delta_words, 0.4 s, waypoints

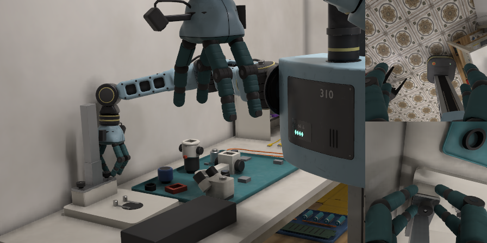R -235 483 1660, -5 99 -13, 94 0 -34, 24, tips 18 -20 131, 19 21 131, -19 20 131, -19 -21 131. L 35 137 771, 0 100 0, -47 0 88, 112, tips 19 66 131, 19 -66 131, -19 -66 131, -19 66 131. Base. Camera 567, -1 20 98, 100 5 0

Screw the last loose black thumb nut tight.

R right 6 near 3 cw 23 close 9t500504500i500497500m500495500r500503499 L right 0 B500500500
